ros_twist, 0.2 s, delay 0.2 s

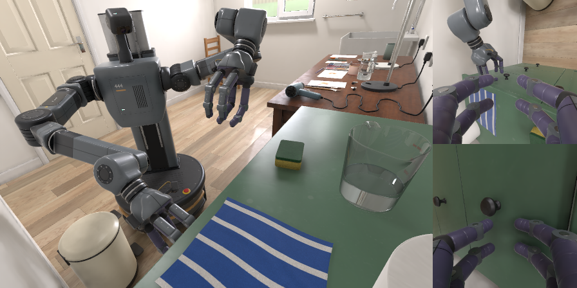R 870 210 698, 58 58 -58, 41 41 82, 33, tips 22 -27 176, 22 25 176, -22 25 175, -22 -27 176. L 646 341 922, 45 -45 -77, -54 55 -64, 36, tips 23 28 176, 22 -28 176, -22 -28 176, -22 28 176. Camera 1178 256 1160, -85 10 -52, 16 98 -8

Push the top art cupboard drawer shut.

right_twist: {linear: {x: -0.072, y: -0.070, z: 0.023}, angular: {x: 0.00, y: 0.00, z: 0.00}}
right_gripper: {position: 0.044}
right_thumb: {thumb_x: 0.000, thumb_y: 0.000, thumb_z: 0.000}
right_index: {index_x: 0.000, index_y: 0.000, index_z: 0.000}
right_middle: {middle_x: 0.000, middle_y: 0.000, middle_z: 0.000}
right_ring: {ring_x: 0.000, ring_y: 0.000, ring_z: 0.000}
left_twist: {linear: {x: 0.000, y: -0.001, z: 0.000}, angular: {x: 0.00, y: 0.00, z: 0.00}}
left_gripper: {position: 0.036}
left_thumb: {thumb_x: 0.000, thumb_y: 0.000, thumb_z: 0.000}
left_index: {index_x: 0.000, index_y: 0.000, index_z: 0.000}
left_middle: {middle_x: 0.000, middle_y: 0.000, middle_z: 0.000}
left_ring: {ring_x: 0.000, ring_y: 0.000, ring_z: 0.000}
